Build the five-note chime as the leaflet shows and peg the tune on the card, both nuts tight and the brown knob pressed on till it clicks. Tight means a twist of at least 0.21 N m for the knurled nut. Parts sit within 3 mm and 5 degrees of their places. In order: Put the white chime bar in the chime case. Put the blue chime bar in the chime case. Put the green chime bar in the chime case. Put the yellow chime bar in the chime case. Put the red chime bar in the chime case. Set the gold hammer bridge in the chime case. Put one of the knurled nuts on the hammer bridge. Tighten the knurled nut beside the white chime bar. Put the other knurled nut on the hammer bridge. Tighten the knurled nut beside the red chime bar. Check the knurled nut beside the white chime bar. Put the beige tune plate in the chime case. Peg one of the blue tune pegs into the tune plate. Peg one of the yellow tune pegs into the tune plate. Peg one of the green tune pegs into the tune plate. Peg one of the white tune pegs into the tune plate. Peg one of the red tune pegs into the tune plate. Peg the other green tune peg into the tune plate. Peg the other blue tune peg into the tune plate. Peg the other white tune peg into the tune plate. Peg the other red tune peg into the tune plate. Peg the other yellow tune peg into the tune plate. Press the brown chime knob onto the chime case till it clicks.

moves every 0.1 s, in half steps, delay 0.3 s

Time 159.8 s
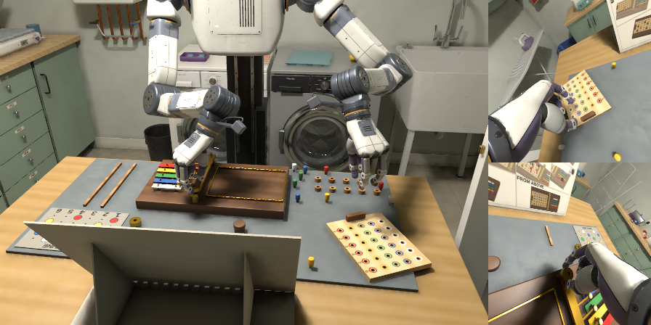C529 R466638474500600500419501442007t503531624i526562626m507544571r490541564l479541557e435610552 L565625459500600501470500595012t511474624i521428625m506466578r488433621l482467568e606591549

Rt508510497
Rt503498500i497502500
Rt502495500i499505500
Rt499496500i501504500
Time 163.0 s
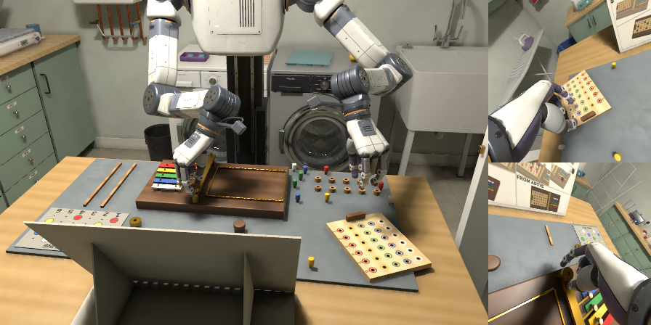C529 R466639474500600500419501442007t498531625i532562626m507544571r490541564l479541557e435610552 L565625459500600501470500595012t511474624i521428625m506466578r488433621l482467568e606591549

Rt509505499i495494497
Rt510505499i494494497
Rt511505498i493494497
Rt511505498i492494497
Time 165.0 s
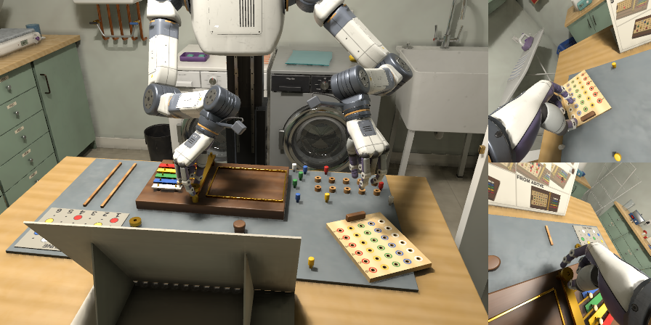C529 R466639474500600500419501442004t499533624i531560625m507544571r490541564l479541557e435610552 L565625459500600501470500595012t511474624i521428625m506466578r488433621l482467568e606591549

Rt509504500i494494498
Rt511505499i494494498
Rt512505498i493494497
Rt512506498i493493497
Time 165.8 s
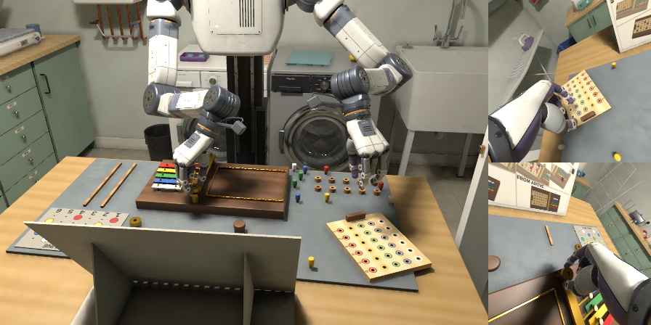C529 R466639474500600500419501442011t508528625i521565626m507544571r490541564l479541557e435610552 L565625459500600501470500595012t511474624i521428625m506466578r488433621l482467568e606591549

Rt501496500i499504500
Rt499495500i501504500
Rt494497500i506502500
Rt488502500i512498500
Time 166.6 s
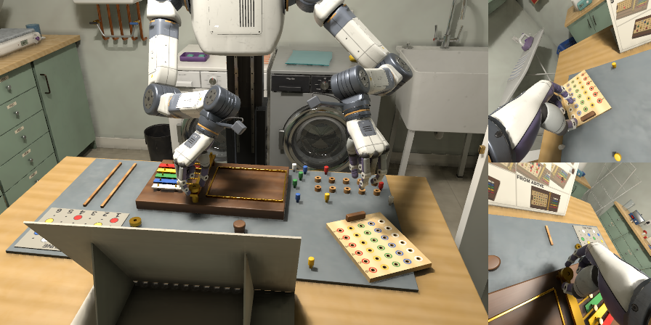C529 R466639474500600500419501442018t506524625i524569626m507544571r490541564l479541557e435610552 L565625459500600501470500595012t511474624i521428625m506466578r488433621l482467568e606591549

Rt508510499i494489498
Rt509506500i495492498
Ri495493498
Rt509505499i494494497
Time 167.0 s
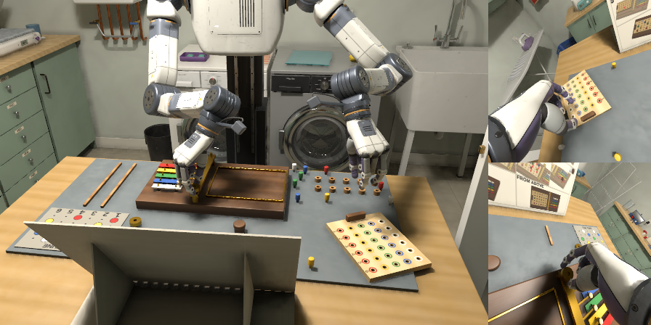C529 R466639474500600500419501442004t499533624i531560625m507544571r490541564l479541557e435610552 L565625459500600501470500595012t511474624i521428625m506466578r488433621l482467568e606591549

Rt510505499i494494497
Rt511505498i493494497
Rt512506498i493493497
Rt512507498i493493497
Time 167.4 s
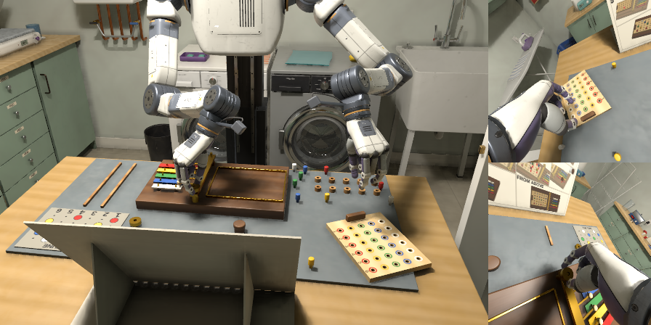C529 R466639474500600500419501442005t501533624i528561626m507544571r490541564l479541557e435610552 L565625459500600501470500595012t511474624i521428625m506466578r488433621l482467568e606591549

Rt511508498i494492497
Rt509509498i495491498
Rt504499500i496500500
Rt502496500i498503500
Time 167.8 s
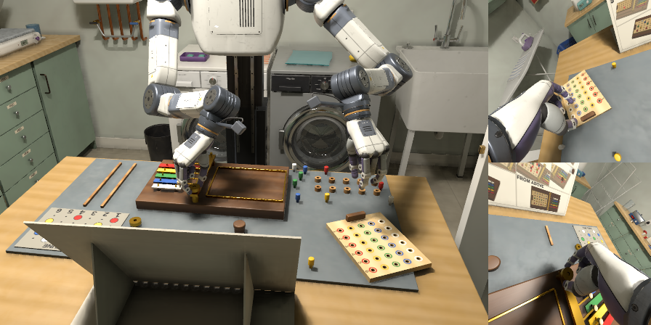C529 R466639474500600500419501442012t508528624i521565626m507544571r490541564l479541557e435610552 L565625459500600501470499595012t511474624i521428625m506466578r488433621l482467568e606591549

Rt501495500i500504500
Rt497497500i504503500
Rt490500500i510500500
Rt485505500i515495500
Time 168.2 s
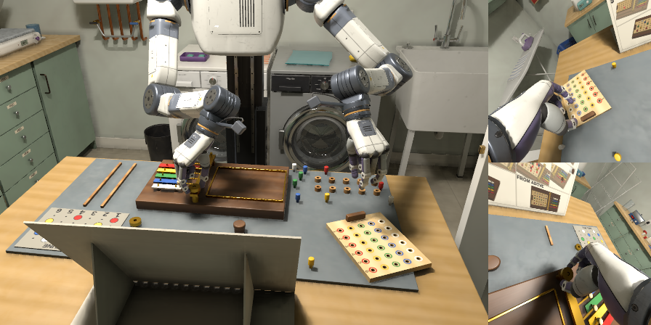C529 R466639474500600500419501442016t515525625i515568626m507544571r490541564l479541557e435610552 L565625459500600501470500595012t511474624i521428625m506466578r488433621l482467568e606591549

Rt485508500i514492500
Rt492509499i507492499
Rt501510499i499491498
Rt507511499i494490498
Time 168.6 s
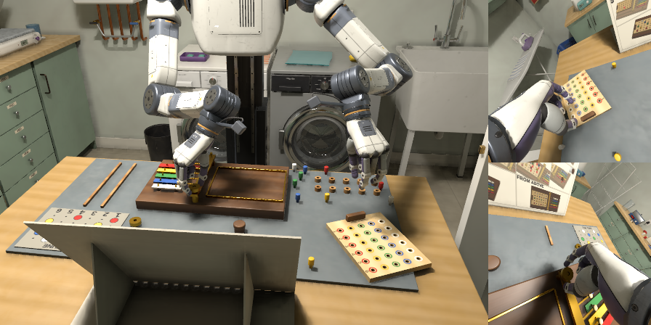C529 R466639474500600500419501442018t505524625i525569626m507544571r490541564l479541557e435610552 L565625459500600501470500595012t511474624i521428625m506466578r488433621l482467568e606591549

Rt508509499i494490498
Rt509505500i495493498
Rt509505500
Rt510505499i494494497
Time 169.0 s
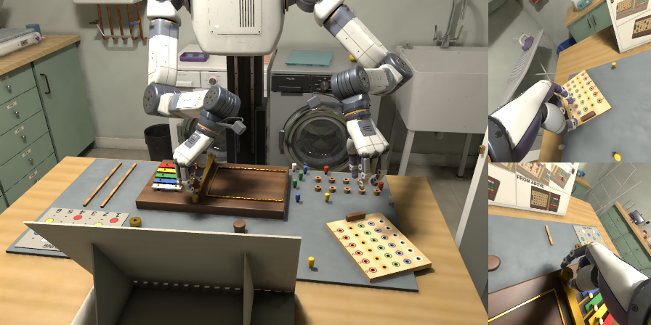C529 R466639474500600500419501442003t500534624i530560625m507544571r490541564l479541557e435610552 L565625459500600501470500595012t511474624i521428625m506466578r488433621l482467568e606591549

Rt511505499i493494497
Rt512505498i492494497
Rt512506498i493493497
Rt512508498i494492498
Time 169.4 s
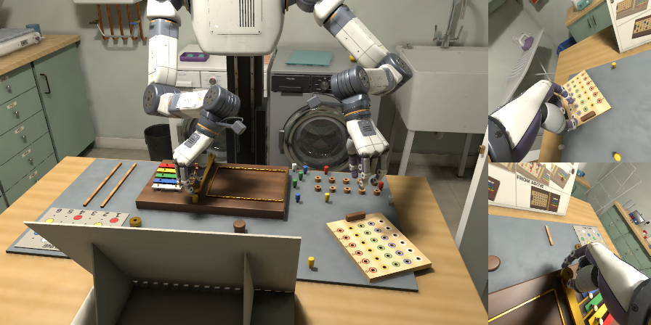C529 R466639474500600500419501442006t502532624i527561626m507544571r490541564l479541557e435610552 L565625459500600501470500595012t511474624i521428625m506466578r488433621l482467568e606591549

Rt510509498i495491498
Rt508510498
Rt503498500i498502500
Rt501495499i499504499
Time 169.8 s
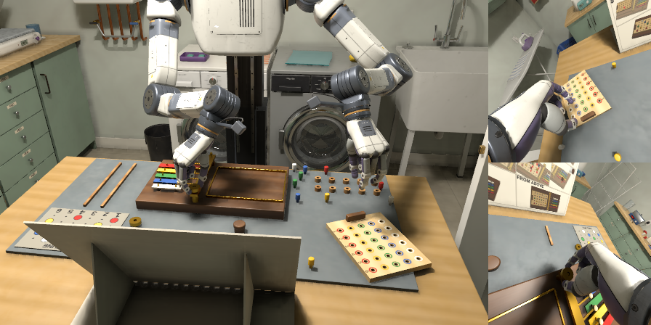C529 R466639474500600500419501442012t511528625i518566626m507544571r490541564l479541557e435610552 L565625459500600501470500595012t511474624i521428625m506466578r488433621l482467568e606591549

Rt499495499i502504499
Rt493498500i507501500
Rt486503500i513497500
Rt484507500i515493500
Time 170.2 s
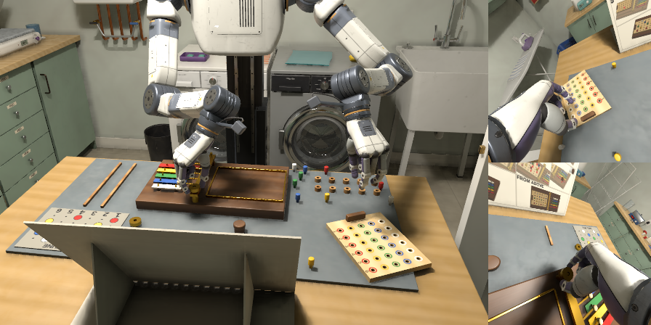C529 R466639474500600500419501442017t515525624i515569626m507544571r490541564l479541557e435610552 L565625459500600501470500595012t511474624i521428625m506466578r488433621l482467568e606591549

Rt489509500i510492500
Rt498509500i503492499
Rt506510499i496490498
Rt509510499i494490497
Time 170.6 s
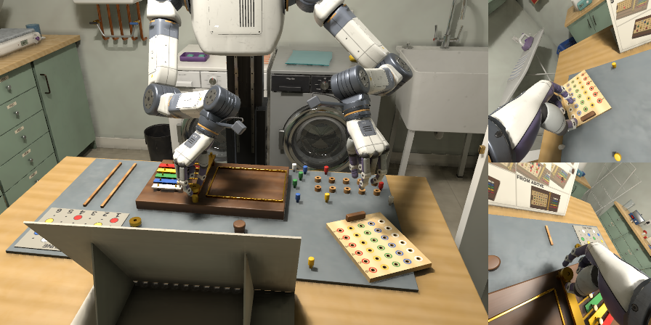C529 R466639474500600500419501442015t502526624i528567626m507544571r490541564l479541557e435610552 L565625459500600501470500595012t511474624i521428625m506466578r488433621l482467568e606591549

Rt508506500i494493498
Rt508505500
Rt509505499i494494498
Rt510505499i494494498
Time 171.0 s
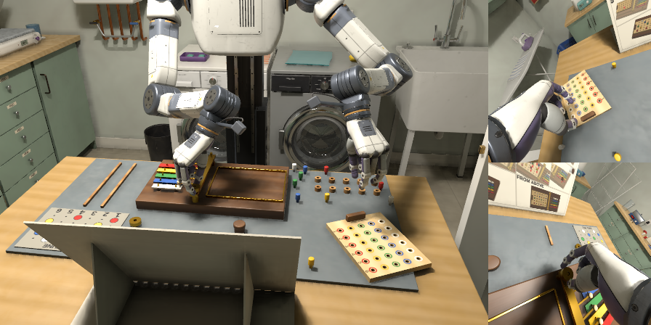C529 R466639474500600500419501442003t500534624i530559625m507544571r490541564l479541557e435610552 L565625459500600501470500595012t511474624i521428625m506466578r488433621l482467568e606591549

Rt511505498i493494497
Rt512506498i493493497
Rt512507498i493493497
Rt511509498i494492498
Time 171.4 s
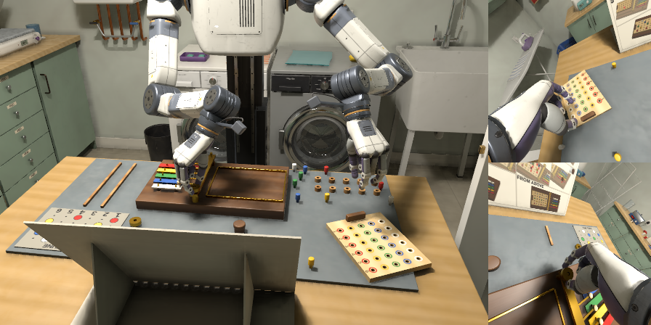C529 R466639474500600500419501442008t503531624i526562626m507544571r490541564l479541557e435610552 L565625459500600501470500595012t511474624i521428625m506466578r488433621l482467568e606591549

hold
Rt503499500i497501500
Rt502496500i499504500
Rt500495500
